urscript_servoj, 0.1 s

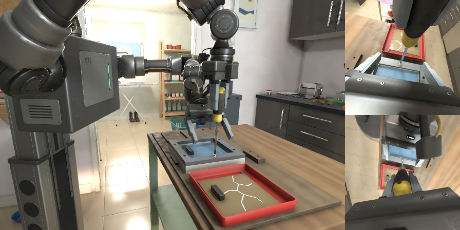R joints 135 4 -132 94 -50 42 -142, 536 -93 1111, 0 0 -100, 65 76 0, 32. L joints 92 20 -100 112 -31 -20 105, 525 -76 1007, 32 -72 -61, -92 -40 0, 110. Torso joints 731. Base. Camera 474 -670 1216, -12 97 -23, 99 12 0
servoj([2.3481, 0.0734, -2.2959, 1.6343, -0.8690, 0.7374, -2.4721]) # right
rq_move(180) # right
servoj([1.6130, 0.3554, -1.7528, 1.9510, -0.5325, -0.3550, 1.8279]) # left
rq_move(0) # left
set_torso([0.731])
set_base([0.000, 0.000, 0.0000])

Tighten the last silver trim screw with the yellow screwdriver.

servoj([2.3657, 0.0609, -2.3450, 1.6479, -0.7939, 0.7380, -2.7715]) # right
rq_move(254) # right
servoj([1.6131, 0.3540, -1.7528, 1.9496, -0.5329, -0.3545, 1.8285]) # left
set_base([0.000, 0.000, 0.0002])
